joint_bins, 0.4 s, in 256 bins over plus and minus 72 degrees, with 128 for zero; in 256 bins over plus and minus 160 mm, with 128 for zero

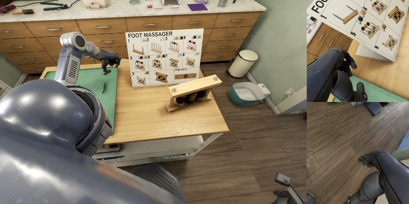R joints 35 -10 0 136 0 -100 0, 276 -328 888, -17 12 -98, 80 -56 -21, 96, tips 15 -12 123, 21 106 124, 4 106 125, -13 107 122, -28 104 102. L joints 91 55 -54 89 65 -85 -24, 415 522 982, 0 -1 -100, -100 6 0, 22, tips 17 -21 107, 17 -72 108, 6 -43 74, -10 -41 66, -21 -39 59. Torso joints 596. Base. Head 33 56. Camera 91 41 1445, 47 31 -83, 55 -83 0

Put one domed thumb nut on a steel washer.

128 128 128 128 128 129 128 255 128 128 128 128 128 128 128 128 128 128 128 128 128 128 128 121 134 132 92 128 143 112 57 128 128 128 128 128 128 128 128 128 128 128 128 128 128 128 129 128 128 128 128 128
